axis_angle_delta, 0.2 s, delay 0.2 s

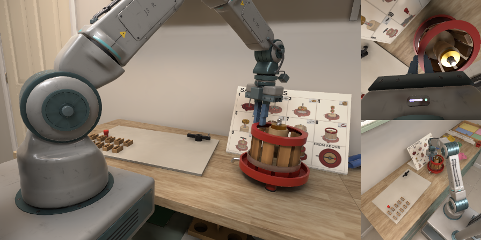R 557 -305 174, 0 0 -100, -57 -82 0, 14. Base. Camera -193 -337 344, 89 38 -24, 41 -91 4

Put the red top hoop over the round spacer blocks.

position: 0.0 0.0 -1.0; rotation: -0.73 0.67 -0.09 0.2; gripper: 0.0
base: 0.0 0.0 0.0
